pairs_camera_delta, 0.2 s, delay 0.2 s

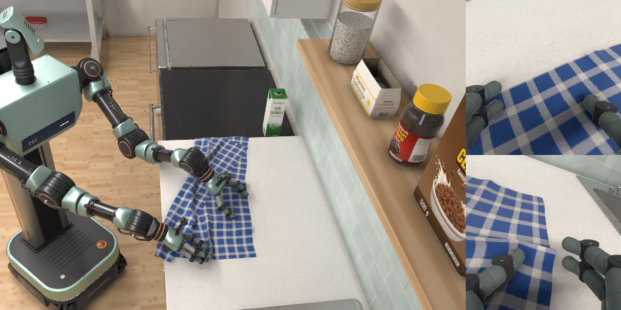R -91 315 1504, 86 43 28, 11 38 -92, 40, tips 0 -29 146, 12 28 147, -12 28 147. L 17 179 1671, 67 68 29, -39 66 -64, 89, tips 0 54 145, 12 -53 147, -12 -53 146. Camera 2194, 9 -73 -68

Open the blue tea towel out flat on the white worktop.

R: position x=-10 y=+2 z=+1 rotation rx=+0.0 ry=-0.2 rz=+0.2 grip=+2 thumb thumb_x=+0 thumb_y=-1 thumb_z=+0 index index_x=+0 index_y=+0 index_z=+0 middle middle_x=+0 middle_y=+0 middle_z=+0 | L: position x=+1 y=+1 z=+2 rotation rx=+0.6 ry=-0.1 rz=+0.0 grip=+13 thumb thumb_x=+0 thumb_y=+9 thumb_z=+0 index index_x=+0 index_y=-4 index_z=+0 middle middle_x=+0 middle_y=-5 middle_z=+0
